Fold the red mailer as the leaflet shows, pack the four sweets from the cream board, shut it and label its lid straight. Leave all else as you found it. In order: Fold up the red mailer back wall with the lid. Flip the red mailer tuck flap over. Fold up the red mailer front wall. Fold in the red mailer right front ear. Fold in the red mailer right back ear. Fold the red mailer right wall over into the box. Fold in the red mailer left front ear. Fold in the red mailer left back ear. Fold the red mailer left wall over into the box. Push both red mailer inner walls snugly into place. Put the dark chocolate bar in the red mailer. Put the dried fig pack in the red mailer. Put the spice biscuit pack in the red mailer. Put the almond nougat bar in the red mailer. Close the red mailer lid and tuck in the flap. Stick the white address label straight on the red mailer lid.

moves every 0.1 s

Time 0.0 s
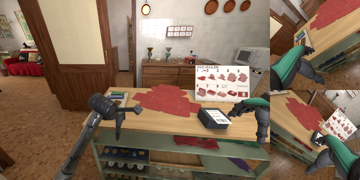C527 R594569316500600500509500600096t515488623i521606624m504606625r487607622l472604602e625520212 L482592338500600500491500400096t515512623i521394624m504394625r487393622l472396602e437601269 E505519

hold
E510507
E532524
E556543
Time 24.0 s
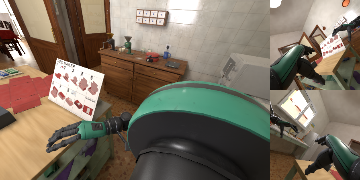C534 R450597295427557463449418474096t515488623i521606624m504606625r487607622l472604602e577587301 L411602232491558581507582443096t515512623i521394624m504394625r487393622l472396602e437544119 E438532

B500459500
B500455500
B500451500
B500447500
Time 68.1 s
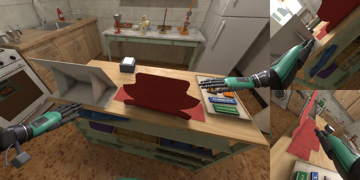C543 R606599340478597508410477538030t557603575i527644597m504653602r482645597l460623585e614567253 L426609305513596525456528415029t555396574i527357597m504347602r483356598l460377585e375522211 E504539

hold
Rt507496501i499499501m500499500
Rt527471513i498495505m500496503r501498502
Rt526437530i496491507m500491504r502497503l502500500
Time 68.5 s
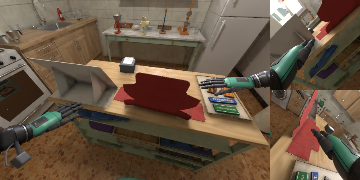C543 R606599340478597508410477538042t574588582i525640600m504650604r483644598l460623585e614567253 L426609305513596525456529415029t555396574i527357597m504347602r483356598l460377585e375522212 E504539

Rt498408538i496489507m500482505r504491505l506501499
Rt452399526i497491505m500482503r504491504l508502498
Rt437420503
Rt454457492i499499501r501496501l503501499
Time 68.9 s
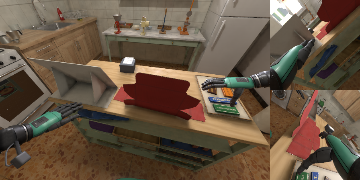C543 R606599340478597508410477538096t530475614i522630607m504630609r487634603l468625583e614567253 L426609305513596525456529415029t555396574i527357597m504347602r483356598l460377585e375522212 E504539

Rt477480489r501497501
Rt491493493
R500497499t495497496 L501497500
R500489499e496495501 L501489500e499494498
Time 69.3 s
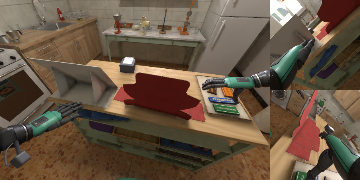C543 R606598340479597507410477538096t515464606i521630607m504630609r488631604l469625583e615567253 L426608305513596525456528415029t555396574i527357597m504347602r483356598l460377585e375522212 E504539

R500480499t499500500e491489503 L500481500e498486497
R500474500e489484505 L500475499501500500500e498478499
R499475499500500500500e490484505 L499475499e498475500
R499477500e491483505 L500477500e498477501
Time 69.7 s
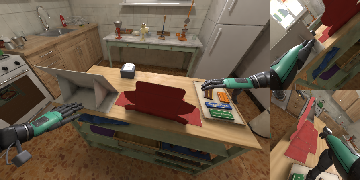C542 R606597343478597508410477538096t515464606i521630607m504630609r488631604l469625583e611571258 L426608309513596526456529415029t555396574i527357597m504347602r483356598l460377585e375524214 E504539

R500484501e491483505 L500482501499500500500e497483502
R500492501499500500500e491488505 L500491501e497491502
R500499500e494496503 Le498497502
hold
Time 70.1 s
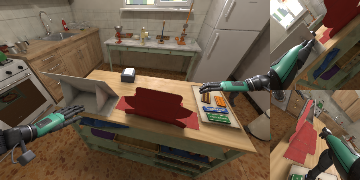C541 R606601345478597507410477538096t515464606i521630607m504630609r488631604l469625583e608572261 L426611311513596525456529415029t555396574i527357597m504347602r483356598l460377585e374525217 E504539

hold
hold
hold
B499503497
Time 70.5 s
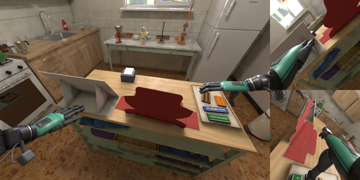C541 R606600345478597507410477538096t515464606i521630607m504630609r488631604l469625583e608573261 L426610311513596525456528415029t555396574i527357597m504347602r483356598l460377585e374525217 E504539

B495511491
B490521482
B487529475
B485535470
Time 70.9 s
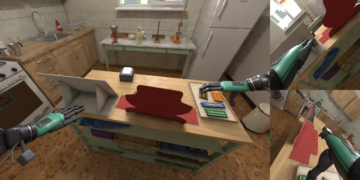C541 R606600345478597507410477538096t515464606i521630607m504630609r488631604l469625583e609572263 L426610311513596525456528415029t555396574i527357597m504347602r483356598l460377585e376525216 E504539

B484537468
B485536469
B487530474
B490522480
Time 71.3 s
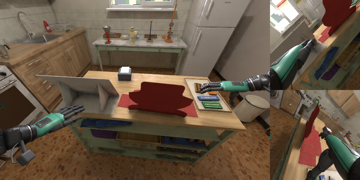C541 R607600345478597507410477538096t515464606i521630607m504630609r488631604l469625583e610573263 L426611311513596525456529415029t555396574i527357597m504347602r483356598l460377585e377525216 E504539

B495512489
hold
hold
hold
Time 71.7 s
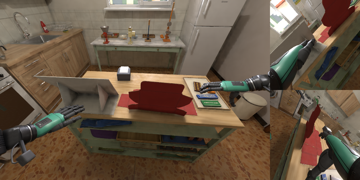C541 R606600345478597507410477538096t515464606i521630607m504630609r488631604l469625583e607572261 L426610310513596525456528415029t555396574i527357597m504347602r483356598l460377585e374525216 E504539

hold
hold
E497501
E479506
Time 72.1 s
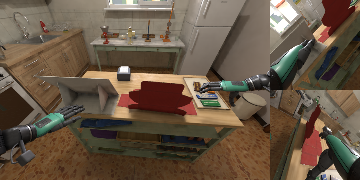C541 R606600346478597507410477537096t515464606i521630607m504630609r488631604l469625583e608572262 L426610310513596525457529415029t555396574i527357597m504347602r483356598l460377585e375525216 E503539

E453513
E432519
E431519
E452513
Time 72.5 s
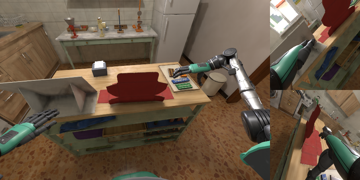C545 R573599369477597501404477513096t515464606i521630607m504630609r488631604l469625583e596571289 L407609289506596528480529406029t555396574i527357597m504347602r483356598l460377585e382523185 E489543

hold
hold
hold
hold
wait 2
